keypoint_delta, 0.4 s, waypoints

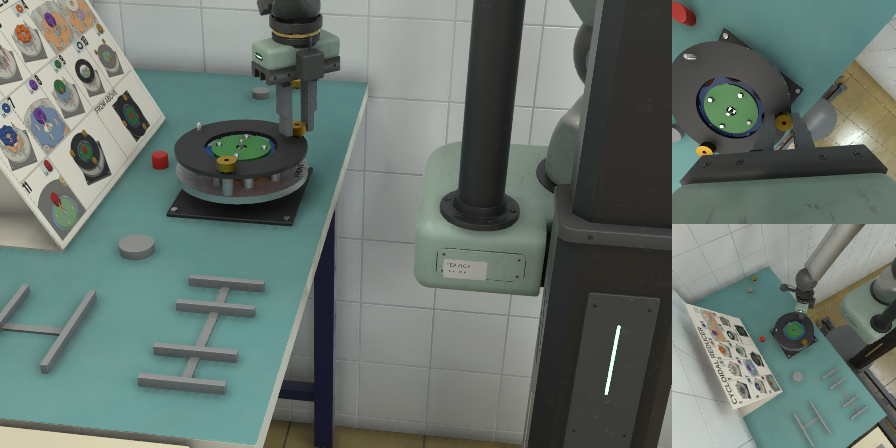R -49 522 1211, 0 100 0, 83 0 55, 23. Camera 614, 0 49 87, 100 -1 0

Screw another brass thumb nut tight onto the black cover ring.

R501500500517500531482500471
